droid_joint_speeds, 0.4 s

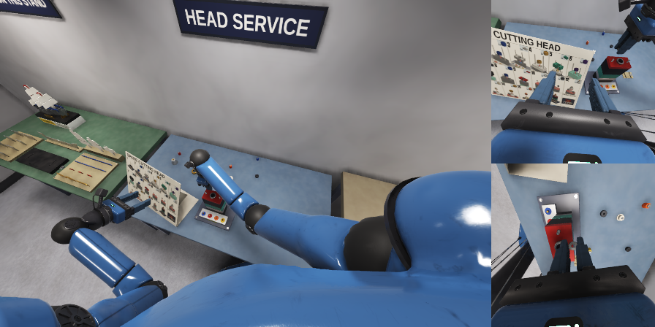R joints -32 30 75 -1 -105 148, 532 60 1019, 1 -1 -100, 89 -45 1, 17. L joints 42 5 109 56 -99 113, 491 341 1101, 61 -55 -57, -67 -74 0, 64. Torso joints 828. Base. Camera 101 -17 1745, 58 -14 -80, -24 -97 0

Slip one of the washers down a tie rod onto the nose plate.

[-0.13, -0.03, 0.01, 0.01, 0.01, 0.32, 1.00, 0.00, 0.00, 0.00, 0.00, 0.00, 0.00, 0.32, 0.000, 0.000, 0.000, 0.000]
